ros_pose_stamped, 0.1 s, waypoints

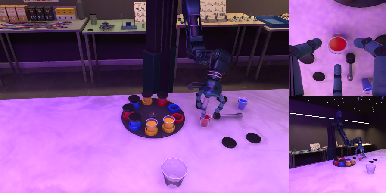R 471 -306 89, 0 -1 -100, -28 96 -1, 76, tips 0 -46 152, 40 23 153, -40 23 153. Base. Camera 855 -1057 671, -62 57 -54, 68 73 0
pose: {position: {x: 0.4707, y: -0.3063, z: 0.0895}, orientation: {x: 0.139, y: -0.990, z: 0.003, w: 0.000}}
gripper: {position: 0.0757}
thumb: {thumb_x: 0.0000, thumb_y: -0.0463, thumb_z: 0.1523}
index: {index_x: 0.0399, index_y: 0.0230, index_z: 0.1528}
middle: {middle_x: -0.0399, middle_y: 0.0231, middle_z: 0.1525}
base: {forward: 0.0000, left: 0.0000, turn_left: 0.000}

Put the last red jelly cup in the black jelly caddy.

pose: {position: {x: 0.4707, y: -0.3063, z: 0.0595}, orientation: {x: 0.135, y: -0.991, z: 0.002, w: -0.002}}
gripper: {position: 0.0652}
thumb: {thumb_x: 0.0000, thumb_y: -0.0413, thumb_z: 0.1523}
index: {index_x: 0.0349, index_y: 0.0200, index_z: 0.1528}
middle: {middle_x: -0.0360, middle_y: 0.0201, middle_z: 0.1525}
base: {forward: 0.0006, left: 0.0000, turn_left: 0.000}
